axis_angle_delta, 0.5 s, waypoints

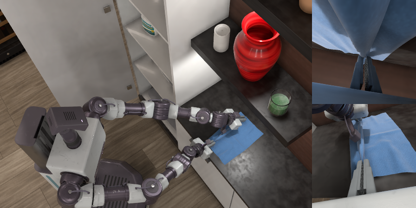R 640 288 17, 52 64 -56, 78 -63 0, 3. L 787 454 16, 63 44 -64, -58 82 0, 6. Camera 685 -598 2037, -17 46 -87, 98 19 -9

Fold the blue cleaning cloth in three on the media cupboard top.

right position: 0.3 -0.3 0.0; rotation: 0.12 -0.13 0.98 0.5; gripper: 1.2
left position: -0.1 -0.1 0.0; rotation: -0.13 0.19 -0.97 0.5; gripper: 4.6
